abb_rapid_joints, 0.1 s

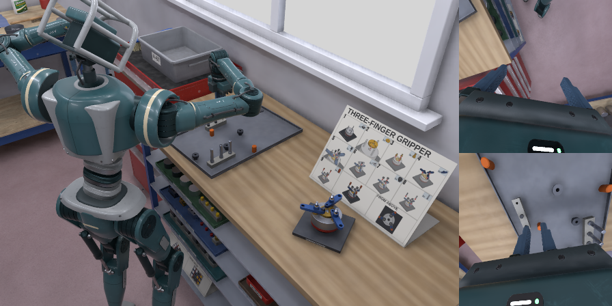R joints 82 42 -77 89 -96 98 79, 512 -224 136, -1 -1 -100, -55 -83 1, 22. L joints 118 64 -88 124 -65 105 -91, 331 249 287, 0 0 -100, -42 91 0, 110. Torso joints 463. Base. Camera -896 -809 1023, 75 29 -60, 36 -93 -1
T_ROB_R: MoveAbsJ [82.0,42.1,-77.4,88.8,-96.0,97.7,79.1], vmax, fine, tool0;
T_ROB_R: g_MoveTo 21.5;
T_ROB_L: MoveAbsJ [117.9,63.9,-88.4,124.1,-64.5,104.6,-91.4], vmax, fine, tool0;
T_ROB_L: g_MoveTo 110.0;
Set_torso [463.1];
Set_base [0.0,0.0,0.0];

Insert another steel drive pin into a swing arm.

T_ROB_R: MoveAbsJ [79.8,36.9,-78.9,83.8,-98.7,94.1,77.4], vmax, fine, tool0;
